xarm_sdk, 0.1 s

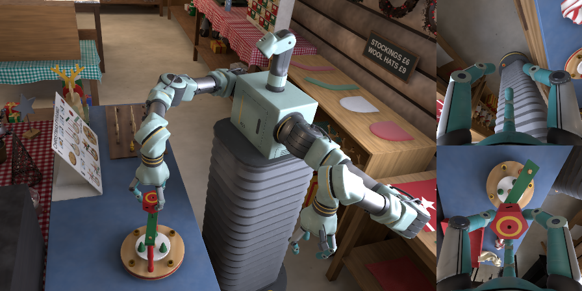R 533 138 280, 1 0 -100, -90 43 -1, 52, tips 0 -34 146, 30 16 146, -30 17 146. L 223 495 309, 1 -1 -100, 99 -11 1, 55, tips 0 36 147, 31 -18 147, -30 -18 147. Base. Camera 798 874 1066, -44 -68 -59, -87 48 10
right.set_servo_cartesian([533.1, 138.4, 279.6, -179.7, 0.2, -115.4])
right.set_gripper_position(311)
right.move_thumb(0.0, -33.7, 146.1)
right.move_index(29.5, 16.5, 146.0)
right.move_middle(-30.3, 16.6, 146.1)
left.set_servo_cartesian([223.1, 494.9, 309.3, 179.3, 0.6, 83.6])
left.set_gripper_position(329)
left.move_thumb(0.0, 35.6, 146.8)
left.move_index(31.0, -17.7, 146.7)
left.move_middle(-30.4, -17.5, 146.5)
base.move(0.0, 0.0, 0.0)

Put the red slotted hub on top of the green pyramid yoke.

right.set_servo_cartesian([532.6, 136.9, 279.2, -179.7, 0.1, -115.4])
right.set_gripper_position(222)
right.move_thumb(0.0, -16.9, 140.6)
right.move_index(10.9, 4.4, 139.0)
right.move_middle(-11.0, 3.0, 138.1)
left.set_servo_cartesian([223.2, 494.8, 309.3, 179.3, 0.5, 83.6])
left.set_gripper_position(325)
left.move_thumb(0.0, 36.2, 146.0)
left.move_index(30.1, -18.0, 145.9)
left.move_middle(-30.1, -17.4, 145.9)
base.move(0.0, 0.2, 0.0)
